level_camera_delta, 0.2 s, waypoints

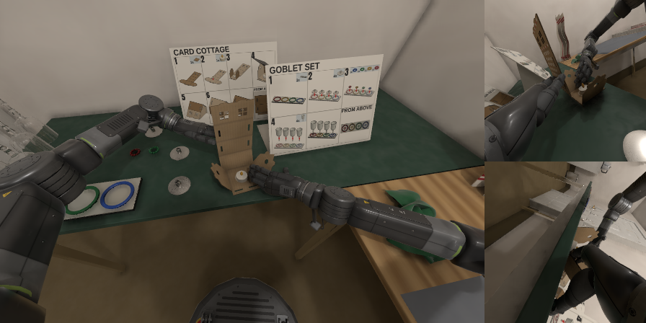R 86 459 338, -17 34 93, -98 -2 -18, 96, tips 15 -13 123, 21 108 123, 4 106 125, -12 107 121, -28 105 102. L -123 427 397, 37 87 -31, -92 38 -5, 29, tips 55 -104 74, 27 -143 97, 4 -153 102, -18 -144 98, -40 -121 88. Base. Head 3 40. Camera 473, -1 77 64, 100 1 0

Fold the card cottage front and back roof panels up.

R502505501500501498500t500500500i507500499m500500500r500500500l500500500 L499501502502500500499t500500500i500501500m500500500r500500500l500498497 B500500500
